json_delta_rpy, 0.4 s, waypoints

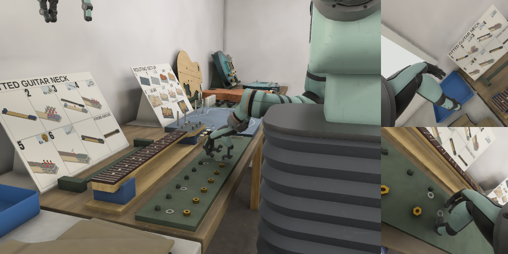R 304 -120 5, 0 0 -100, 98 -18 0, 16, tips 14 20 91, 14 59 92, 6 37 62. L 501 255 389, 0 0 -100, -100 0 0, 70, tips 12 2 105, 18 -80 105, 3 -81 105. Base. Camera 77 774 329, 32 -92 -24, -94 -33 0

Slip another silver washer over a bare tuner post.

{"right": {"position": {"x": 0.2, "y": -0.5, "z": -6.1}, "thumb": {"thumb_x": 0.1, "thumb_y": 0.7, "thumb_z": 0.0}, "index": {"index_x": 0.0, "index_y": -0.8, "index_z": -0.1}, "middle": {"middle_x": -0.8, "middle_y": 0.1, "middle_z": -0.6}}, "left": {"position": {"x": 0.1, "y": -0.1, "z": 0.0}, "thumb": {"thumb_x": 0.1, "thumb_y": 0.0, "thumb_z": 0.0}, "index": {"index_x": 0.0, "index_y": -0.1, "index_z": 0.0}, "middle": {"middle_x": 0.0, "middle_y": -0.2, "middle_z": 0.0}}, "base": {"forward": 0.1, "left": 0.1, "turn_left": 0.0}}
